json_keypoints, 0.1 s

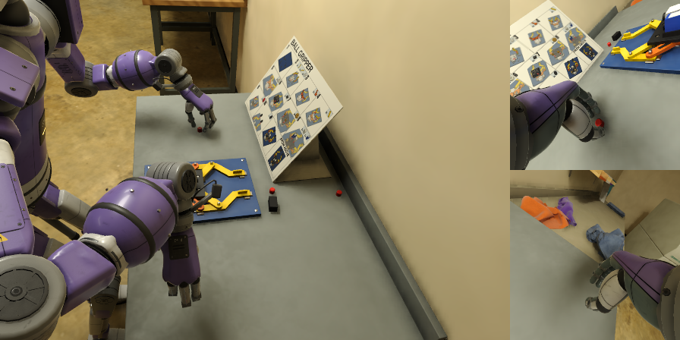R 341 -361 929, 0 0 -100, 2 -100 0, 28, tips 15 25 124, 24 68 125, 6 69 125, -10 40 66. L 413 233 865, 0 0 -100, -87 49 0, 27, tips 15 -26 125, 23 -68 126, 6 -68 125, -10 -40 66. Base. Camera 343 -684 1575, 21 68 -70, 97 -20 10
{"right": {"points": [341.3, -360.6, 1049.0, 340.4, -336.7, 929.0, 341.2, -385.0, 929.1], "thumb": [14.9, 25.1, 124.2], "index": [23.6, 68.2, 124.9], "middle": [6.4, 68.7, 125.1], "ring": [-9.8, 40.4, 66.0]}, "left": {"points": [412.6, 233.9, 985.1, 392.6, 244.8, 865.0, 433.3, 222.0, 865.2], "thumb": [15.2, -26.0, 124.6], "index": [23.3, -67.8, 125.8], "middle": [6.0, -67.5, 124.8], "ring": [-9.9, -40.1, 66.2]}, "base": [0.0, 0.0, 0.000]}

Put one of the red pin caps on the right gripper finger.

{"right": {"points": [341.3, -360.6, 1049.4, 340.3, -336.7, 929.3, 341.1, -385.0, 929.4], "thumb": [14.5, 25.3, 124.5], "index": [24.0, 67.4, 124.9], "middle": [6.3, 68.7, 125.1], "ring": [-9.8, 40.3, 65.5]}, "left": {"points": [412.5, 233.7, 978.1, 392.6, 244.8, 858.0, 433.3, 222.0, 858.2], "thumb": [15.2, -25.8, 124.7], "index": [23.5, -67.4, 125.5], "middle": [6.0, -67.7, 124.8], "ring": [-9.9, -39.7, 66.1]}}
